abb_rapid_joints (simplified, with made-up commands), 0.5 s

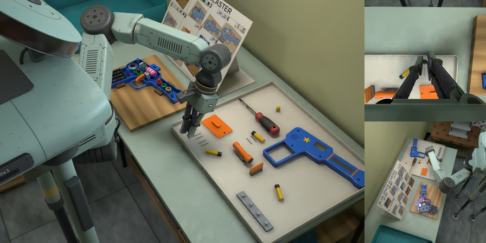R joints -59 110 80 126 51 96 120, 511 -42 80, -34 5 -94, 15 99 0, 10. Torso joints 555. Base. Camera -41 -734 1004, 43 56 -71, 78 -62 -3
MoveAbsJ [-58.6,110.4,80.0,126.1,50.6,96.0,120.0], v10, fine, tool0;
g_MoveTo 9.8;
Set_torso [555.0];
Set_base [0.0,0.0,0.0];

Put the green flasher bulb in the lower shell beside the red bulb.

MoveAbsJ [-60.7,111.3,77.9,124.6,48.5,97.5,119.3], v20, fine, tool0;
g_MoveTo 0.0;
